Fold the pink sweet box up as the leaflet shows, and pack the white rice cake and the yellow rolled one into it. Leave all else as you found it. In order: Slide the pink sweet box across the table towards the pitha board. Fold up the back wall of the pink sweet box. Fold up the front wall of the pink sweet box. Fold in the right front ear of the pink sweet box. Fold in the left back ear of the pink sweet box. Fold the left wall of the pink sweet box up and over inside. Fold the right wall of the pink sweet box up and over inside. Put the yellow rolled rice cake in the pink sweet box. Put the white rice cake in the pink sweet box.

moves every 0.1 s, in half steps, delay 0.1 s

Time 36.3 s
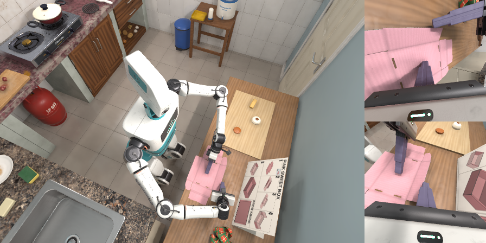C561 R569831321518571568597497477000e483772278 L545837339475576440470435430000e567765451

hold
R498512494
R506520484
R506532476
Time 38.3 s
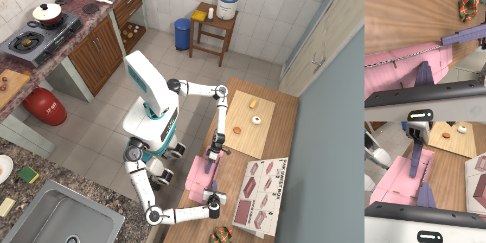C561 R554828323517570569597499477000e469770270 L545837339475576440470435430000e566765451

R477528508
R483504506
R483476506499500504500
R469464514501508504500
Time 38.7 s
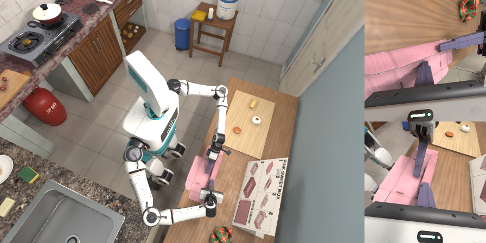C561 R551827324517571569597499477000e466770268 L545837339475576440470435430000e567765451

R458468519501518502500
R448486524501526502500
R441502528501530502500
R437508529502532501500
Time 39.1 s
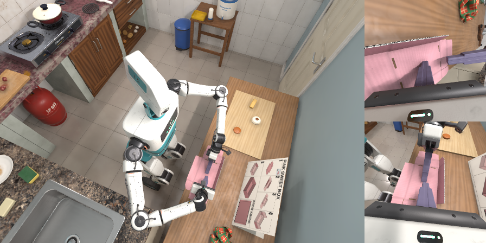C561 R539823330529571564591500459000e450766264 L545837339475576440470435430000e566765451

R437508529502532499500
R436514531502528499500
R435520536502522501500
R432532540501514502500
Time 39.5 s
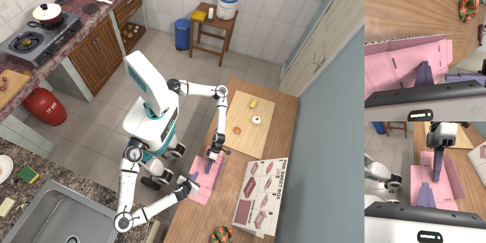C561 R525826337542571557581499441000e433762263 L545837339475576440470435430000e567765451

R434542542
R455544532
R478540518
R494532508
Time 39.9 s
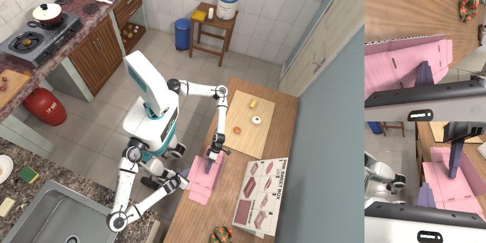C561 R514834344544571556579499439000e428763264 L545837339475576440470435430000e567765451

R502522499
R513512493e514500498
R520504491
R517500494
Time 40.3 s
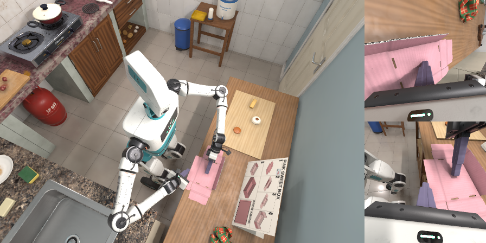C561 R515837344543571556579500439000e430764263 L545837339475576440470435430000e567765451

R513498495
R513494495
R513490495
R513484495
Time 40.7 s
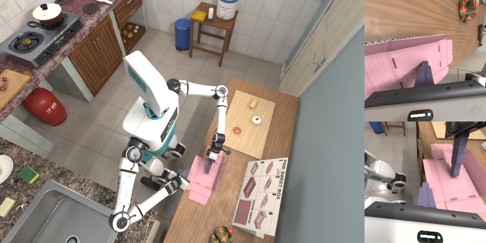C561 R515836343542571556580501439000e431764263 L545837339475576440470435430000e566765451

R515480494
R521476493
R524474490501502496500
R523482492
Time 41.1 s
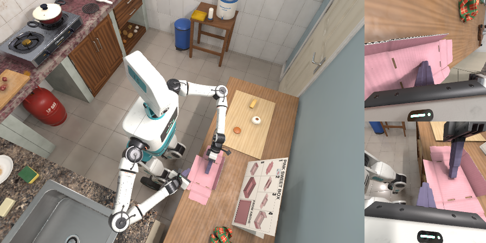C561 R517832343541571556580502440000e430762263 L545837339475576440470435430000e567765451

R517492494
R515496494
hold
R513498495
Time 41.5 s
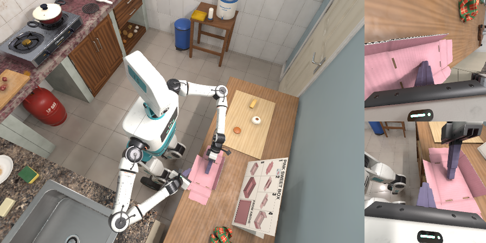C561 R517831343542571556580501439000e430762263 L545837339475576440470435430000e567765451

R500504494
R487512491
R482526486
R484536486
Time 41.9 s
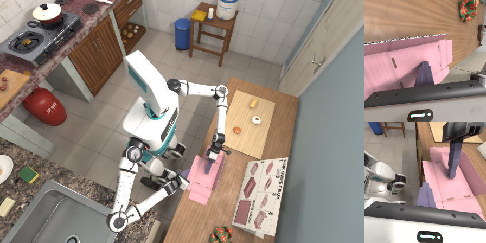C561 R514834342543571556579500439000e427762263 L545837339475576440470435430000e567765451

R501526487
R516506490
R516488492
R518478491
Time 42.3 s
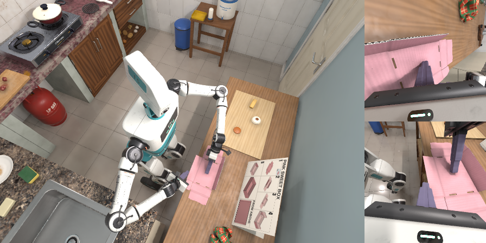C561 R514836340542571557580501439000e427762263 L545837339475576440470435430000e566765451

R522474490
R526474487
R529472486
R533474485
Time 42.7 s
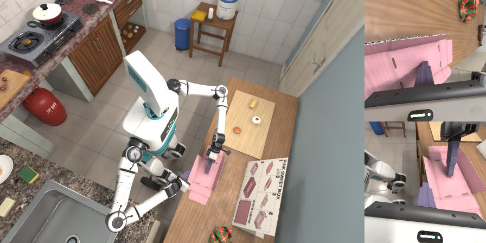C561 R517831339542571557580501440000e428761263 L545837339475576440470435430000e567765451

R539478484
R541484481
R542494481
R542502481
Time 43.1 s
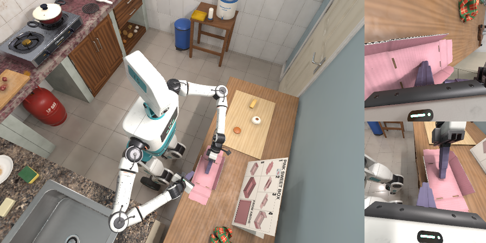C561 R524827336543571557580500439000e431761263 L545837339475576440470435430000e567765451

R539510482
R533518485
R529524486
R524528488
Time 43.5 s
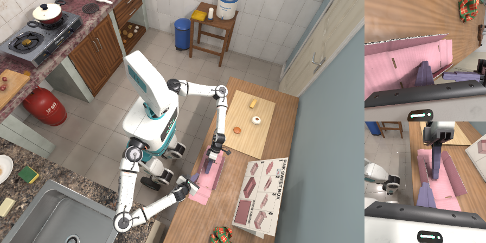C561 R530829333544570557579500439000e436764263 L545837339475576440470435430000e567765451

R514522492
hold
hold
hold
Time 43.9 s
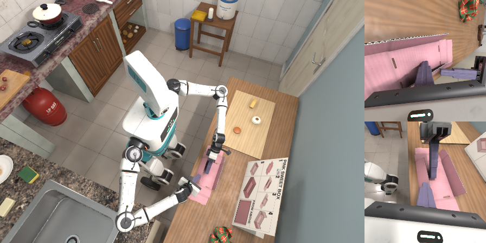C561 R532830333544570556579500439000e437765263 L545837339475576440470435430000e566765451

hold
hold
hold
hold
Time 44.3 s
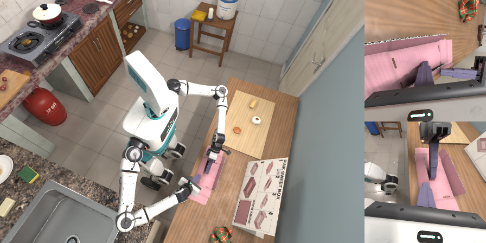C561 R532831333544570556579500439000e437765263 L545837339475576440470435430000e567765451

hold
R485492504
R467478509
R452480506
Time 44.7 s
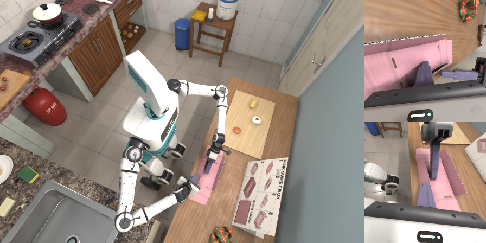C561 R528828334544570556579500439000e434763263 L545837339475576440470435430000e567765451

R446488498
R445500486
R447512472
R452524452
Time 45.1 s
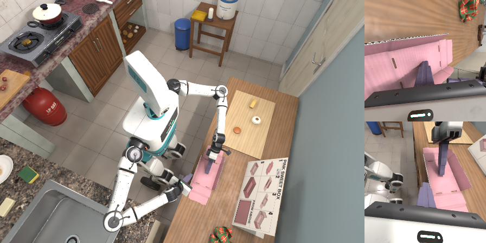C561 R516827331544571556579499438000e421757264 L545837339475576440470435430000e567765451

R464530435
R499524432
R532512442
R550506460
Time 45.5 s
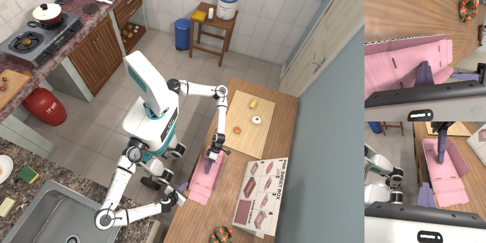C561 R514832318544570556579500439000e418755265 L545837339475576440470435430000e567765451

R554504478
R560502499e553518490
R560502515
R548502527
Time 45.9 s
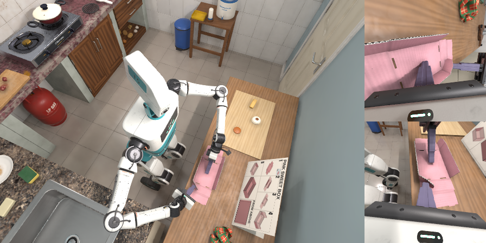C561 R526832317543570556579500439000e428759263 L545837339475576440470435430000e566765451

R533502533
R521502540
R510502547
R499502544
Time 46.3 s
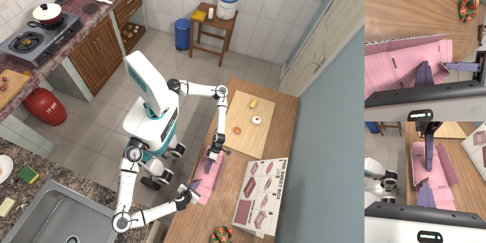C561 R531832326543571556579500439000e435762262 L545837339475576440470435430000e567765451

R491502536
R493498520
R500496506501500502514
R514486492501496502507
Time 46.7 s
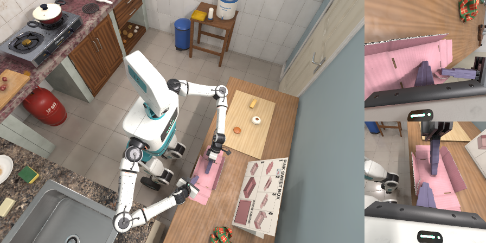C561 R529831331543571556579500439000e435762262 L545837339475576440470435430000e567765451

R528476482499490502516
R547466475499486504500
R567462472500482508519
R584476474504480514500
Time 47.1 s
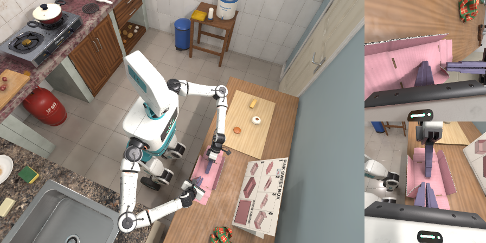C561 R539824326535572559585502447007e445762263 L545837339475576440470435430000e567765451

R592496480505480517539
R588510487505480517500
R576520491504484515500
R547538496503492510500e575512534
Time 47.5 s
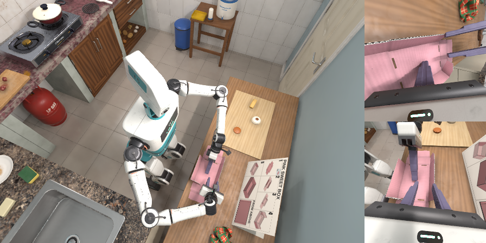C561 R557824323516573567591516461046e472767270 L545837339475576440470435430000e567765451

R519554501499498504500
R502554501
R499544502500502500470
R498530501
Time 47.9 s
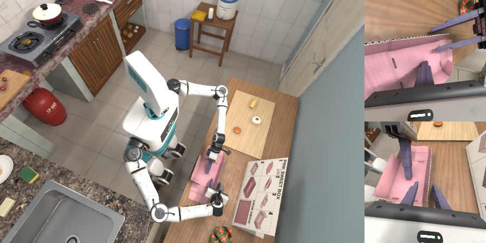C561 R558834324514573567591518462046e476770273 L545837339475576440470435430000e567765451

R496518501
R498512501498500501500
hold
hold
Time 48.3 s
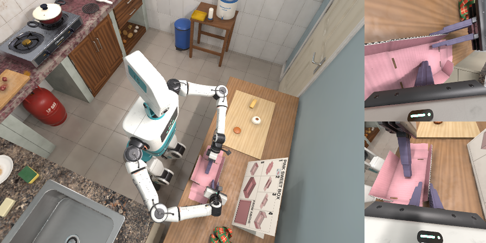C561 R558836324514573567591517462016e475771273 L545837339475576440470435430000e567765451

R498506501501500502484
hold
R500506500
hold
hold
R500508500
R500512500
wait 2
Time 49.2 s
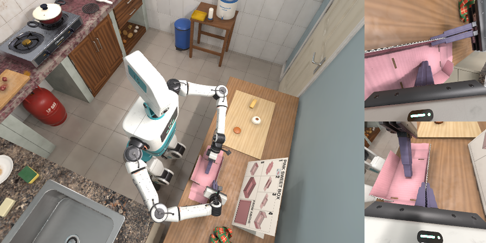C561 R558836324514573567591517462003e475771273 L545837339475576440470435430000e567765451

L504522515
L508498516
L520470522510500497500
R498512499 L537442523
L556434525506500498500
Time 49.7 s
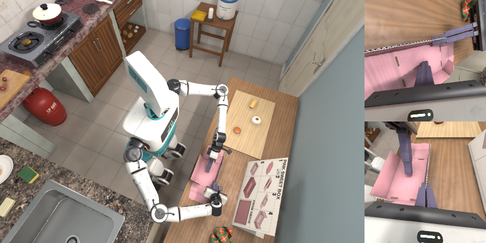C561 R558836324514573567591518462003e475771273 L548832342476578443469438428000e567760454

L572448531506500498500
L581466535504500499500
L585484534504500499500
L588502529
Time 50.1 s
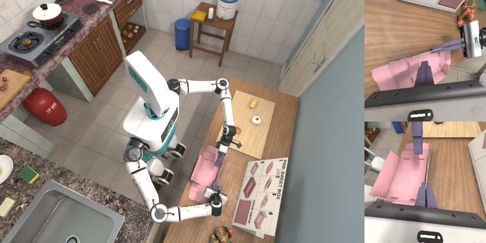C561 R558836324514573567591518462002e475771273 L564821349477580445469441426000e567756460

L583518526501500504500
L563536519505500513500
L537548509509500518500
L517548502509500518500
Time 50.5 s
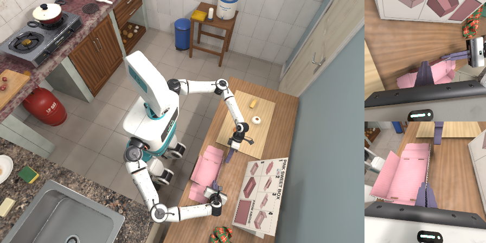C561 R558836324514573567591518462002e475771273 L580826354471580448473441424000e567761455

L505536505506500515500
L484518527504500507500
L463504549
L453494543
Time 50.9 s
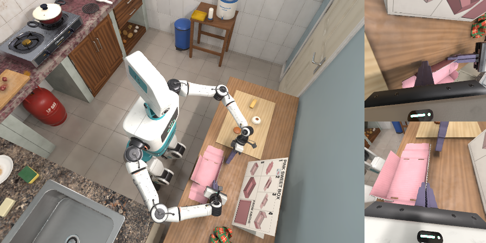C561 R558836324514573567591518462002e475771273 L578832358464580451478442422000e566764458

L450492521
L446494500501500502500
L444494484
L453496469
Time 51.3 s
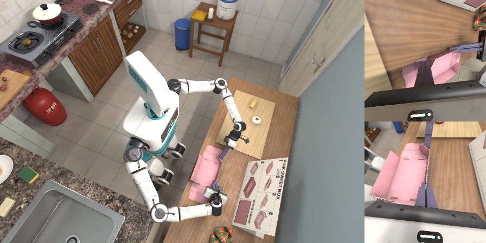C561 R558836324513573567591518463003e475771273 L567831362465580451478442422000e566762464

L467498461
L481500458e507494463
L490502455
L503504456
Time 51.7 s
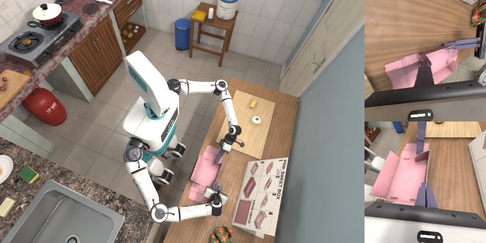C561 R558836324514573567591518462003e475771273 L561830353464580451478442421000e567761456

L511506462
L510504477
L504502493
L492500510498500492500
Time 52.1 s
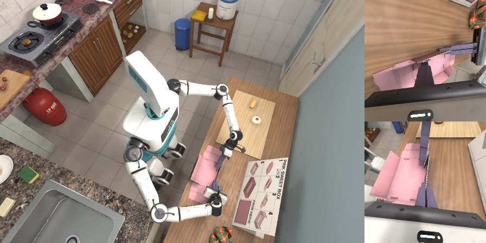C561 R558836324514573567591518462002e475771273 L562831347464580451478442422000e567762451

L482498525495500487500
L473494540491500482500
L471496555491500480500
L485498568494500485500
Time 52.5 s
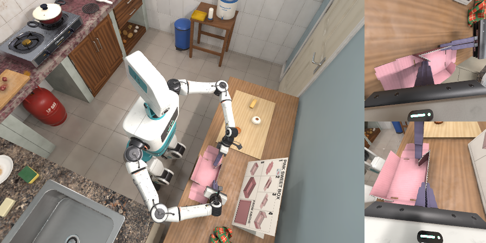C561 R558836324514573567591518462002e475771273 L557830354473581447471441424000e566759464

L504502578
L519506582500500500500
L526510584
L532514583
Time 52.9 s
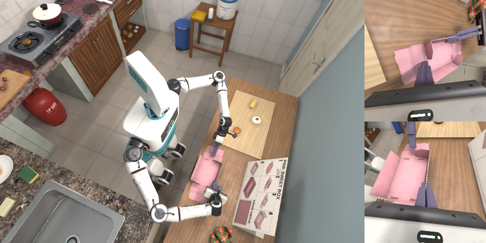C561 R558836324514573567591518462003e475771273 L559830371478581445469441425000e560758482

L537514579
L531512564
L522510544
L512506522
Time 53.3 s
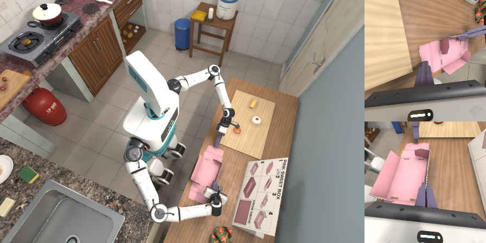C561 R558836324514573567591518462003e475771273 L565833387477581445469441426000e555758491

hold
hold
hold
R498504499507500496500 L503502497500502500500
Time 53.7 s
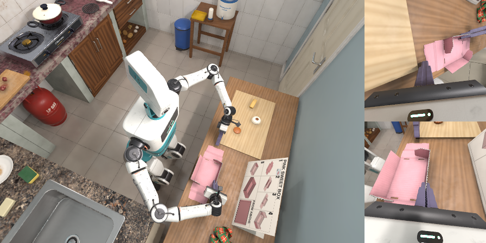C561 R558836324514573567591518462003e475771273 L566833388477581446469441425000e554758492

R497498497515500494500 L505504495
R497496497517500494500 L499508490
R499498496513500495500 L494508485
L490508478e512496482
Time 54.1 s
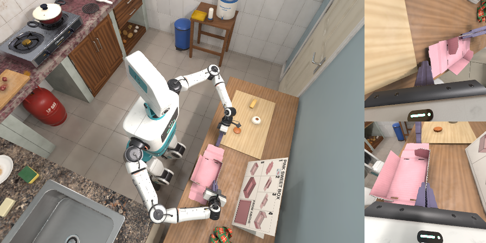C561 R558834324517565574592518464002e473774273 L566834386476581446468441426000e555759490

R499504498 L489502474
L492484475
L493466481500500500514
R498506501500500500500 L493462479500500500512
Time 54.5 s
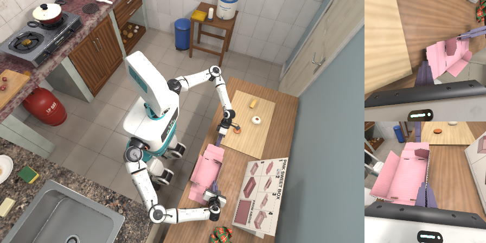C561 R558834324517565574592517464002e473774273 L564831382477581446468441425000e557757487

R499506502498500501500 L491470480498502501528
R501508504492500502500 L491482480494502502500
R501512504491500504500 L490494478489500505535
R501514504489500505500 L489502472487500505500
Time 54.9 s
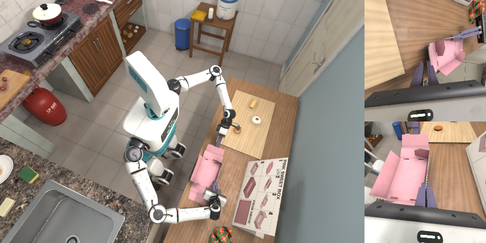C561 R557835324515569571591517463002e474772273 L563827378475578443469438428012e558757486

R499516504488500503500 L488506468487500505500
R499514504490502494500 L485504465491500504500
R499512502494502483500 L485502465495500503500
R497512503490500476500 L485498467
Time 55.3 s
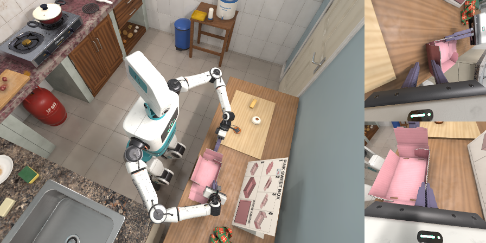C561 R557836324519574565592510462003e472771271 L559827370473573438471432433040e559760483

R497512503489500474500 L488498468
R499512502494500485500 L487498466501500498500
L485498467503500497500
R499512502500502500500 L486498469508500498500
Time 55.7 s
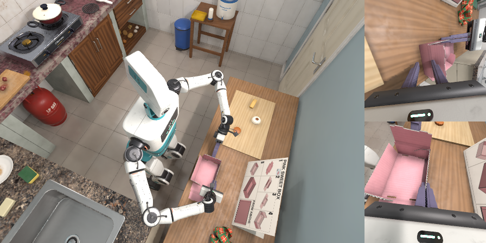C561 R557836324527574561593497462002e467771269 L556827364474574438471433432039e562760478

L487498466511502495500
L488498468519502493500
R501512504 L489504474526500489500
R501512504501502502500 L494512483532500488500
